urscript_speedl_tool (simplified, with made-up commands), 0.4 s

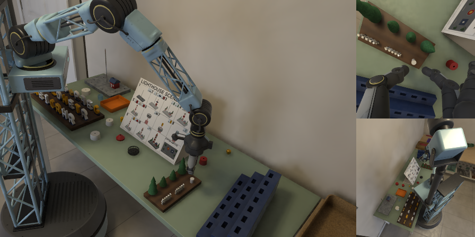R 132 838 947, 1 100 6, 27 -6 96, 31, tips 0 -29 176, 30 125 157, 0 26 178, -30 125 157. Base. Camera 951, 4 54 84, 100 -8 0

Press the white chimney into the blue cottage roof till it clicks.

speedl(in_tool([-0.013, -0.007, 0.048, 0.00, 0.01, 0.02]), a=5)
rq_move(202)
set_thumb([0.000, 0.000, 0.000])
set_index([0.000, 0.000, 0.000])
set_middle([0.000, 0.000, 0.000])
set_ring([0.000, 0.000, 0.000])
set_base([0.000, 0.000, 0.000])
